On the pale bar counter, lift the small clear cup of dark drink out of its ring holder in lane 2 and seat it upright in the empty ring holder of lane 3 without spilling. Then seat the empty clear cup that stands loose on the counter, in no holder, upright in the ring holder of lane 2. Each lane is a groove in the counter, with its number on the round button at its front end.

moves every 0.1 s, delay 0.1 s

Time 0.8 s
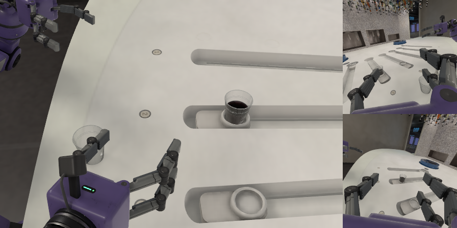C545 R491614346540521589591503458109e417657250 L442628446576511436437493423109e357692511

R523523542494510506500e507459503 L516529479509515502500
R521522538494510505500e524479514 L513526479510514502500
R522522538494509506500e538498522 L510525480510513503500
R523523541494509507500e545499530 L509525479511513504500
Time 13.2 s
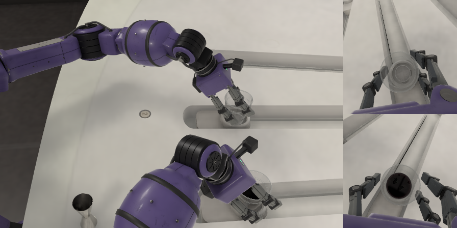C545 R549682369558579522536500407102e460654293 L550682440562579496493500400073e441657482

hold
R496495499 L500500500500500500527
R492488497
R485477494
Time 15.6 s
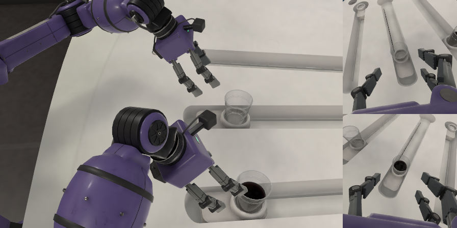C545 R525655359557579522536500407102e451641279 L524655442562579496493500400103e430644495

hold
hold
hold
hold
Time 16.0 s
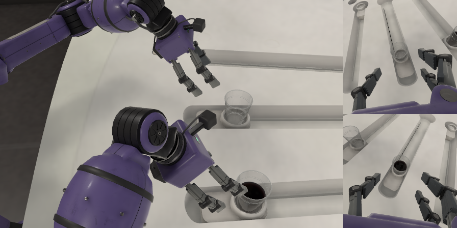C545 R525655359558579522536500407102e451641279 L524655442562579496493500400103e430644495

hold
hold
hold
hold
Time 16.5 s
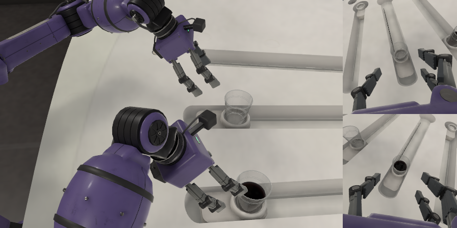C545 R525655359558579522536500407102e451641279 L524655442562579496493500400103e430644495

done
